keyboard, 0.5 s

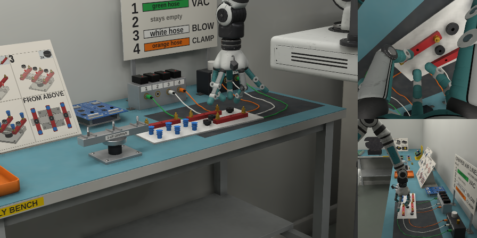R 146 443 1758, 0 100 0, -59 0 81, 32, tips 0 -24 146, 110 -36 132, 14 19 146, -14 19 146, -110 -36 132. Camera 1399, -1 28 96, 100 3 0

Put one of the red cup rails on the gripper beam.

> a1 f43 s1 l1 z2
